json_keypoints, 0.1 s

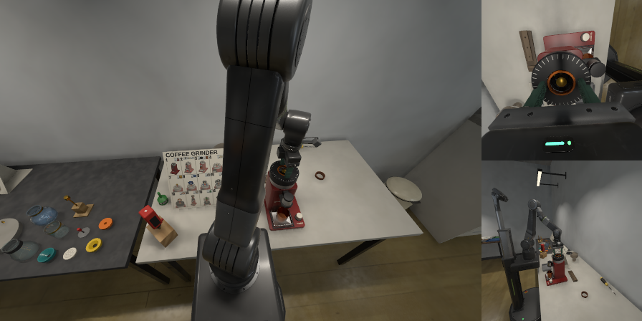R 364 -231 272, 0 0 -100, -100 0 0, 64. Base. Camera -89 -8 817, 69 -6 -72, -8 -100 0
{"arm": {"points": [364.3, -230.9, 391.5, 406.3, -231.0, 271.5, 322.3, -230.8, 271.5]}, "base": [0.0, 0.0, 0.000]}

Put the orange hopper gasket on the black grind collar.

{"arm": {"points": [364.7, -231.3, 392.6, 410.8, -231.7, 272.6, 318.9, -231.4, 272.6]}, "base": [-0.1, -0.1, 0.000]}
